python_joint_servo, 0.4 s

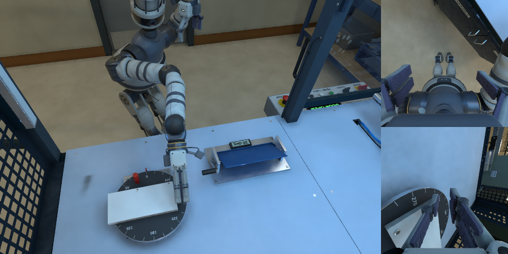R joints 124 -8 -81 65 82 -37 79, 611 -559 102, 51 -61 -60, 39 -46 80, 21. L joints 170 6 85 69 -33 -110 71, 281 -2 308, 0 0 -100, 0 -100 0, 120. Torso joints 392. Camera 834 -853 850, -36 56 -75, 84 54 0
right.servo_j([2.162, -0.134, -1.410, 1.138, 1.440, -0.642, 1.387])
right.gripper.move(0.021)
left.servo_j([2.960, 0.108, 1.479, 1.208, -0.580, -1.925, 1.242])
left.gripper.move(0.120)
torso.move(0.392)

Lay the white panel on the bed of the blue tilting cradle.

right.servo_j([2.107, -0.090, -1.425, 1.116, 1.469, -0.618, 1.425])
left.servo_j([2.964, 0.105, 1.481, 1.202, -0.579, -1.929, 1.241])
torso.move(0.391)
